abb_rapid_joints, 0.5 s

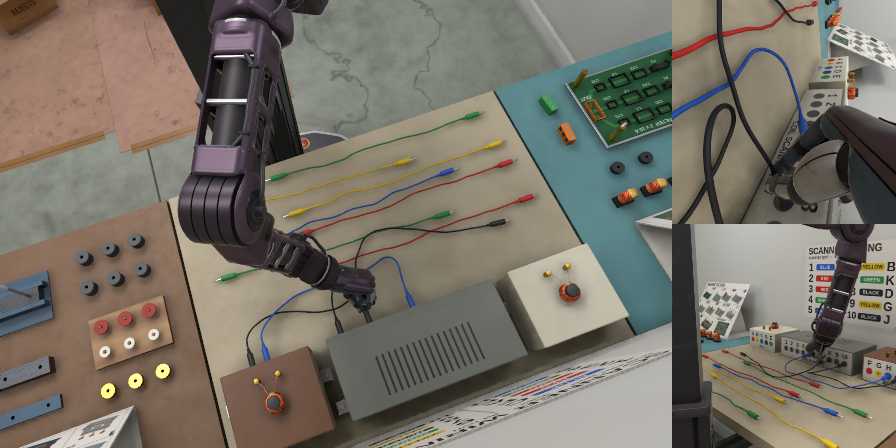R joints 41 84 -121 97 -65 -45 109, 272 -477 40, 32 -53 -79, 85 52 0, 0, tips 13 32 105, 13 46 106, 5 37 54, -8 35 48, -18 34 44. Torso joints 787. Base. Camera 299 -653 965, -12 34 -93, 98 21 -5
MoveAbsJ [41.0,84.5,-121.2,97.4,-65.4,-45.2,108.6], vmax, fine, tool0;
g_MoveTo 0.0;
Set_thumb [12.6,32.2,105.2];
Set_index [13.4,46.4,106.2];
Set_middle [5.4,37.3,53.8];
Set_ring [-8.4,35.0,48.4];
Set_little [-17.8,34.0,43.6];
Set_torso [787.2];
Set_base [0.0,0.0,0.0];

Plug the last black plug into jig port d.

MoveAbsJ [40.9,84.6,-121.3,97.8,-65.4,-45.2,108.3], vmax, fine, tool0;
g_MoveTo 8.0;
Set_thumb [12.6,25.2,104.2];
Set_index [12.5,53.9,105.2];
Set_middle [5.4,36.8,62.3];
Set_ring [-8.5,34.4,55.4];
Set_little [-17.8,32.7,50.1];
